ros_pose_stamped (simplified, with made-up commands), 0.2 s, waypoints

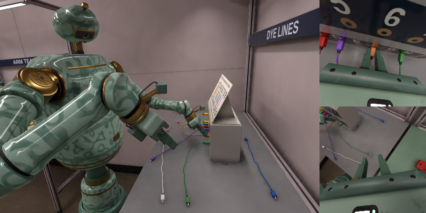R 440 -232 305, 45 44 -78, 71 -70 1, 30. L 546 316 69, 61 0 -80, -1 -100 0, 13. Base. Camera 531 -638 528, -24 93 -28, 97 23 -8
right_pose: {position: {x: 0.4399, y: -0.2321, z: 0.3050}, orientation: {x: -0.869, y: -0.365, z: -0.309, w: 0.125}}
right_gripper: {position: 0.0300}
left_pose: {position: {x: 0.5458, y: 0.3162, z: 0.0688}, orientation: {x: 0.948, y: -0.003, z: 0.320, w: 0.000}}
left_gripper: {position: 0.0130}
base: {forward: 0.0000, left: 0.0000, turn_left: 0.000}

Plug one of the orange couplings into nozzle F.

right_pose: {position: {x: 0.4402, y: -0.2321, z: 0.3049}, orientation: {x: -0.869, y: -0.365, z: -0.309, w: 0.125}}
left_pose: {position: {x: 0.5461, y: 0.3162, z: 0.0684}, orientation: {x: 0.947, y: -0.003, z: 0.320, w: 0.000}}
left_gripper: {position: 0.0300}
base: {forward: 0.0001, left: 0.0000, turn_left: 0.000}
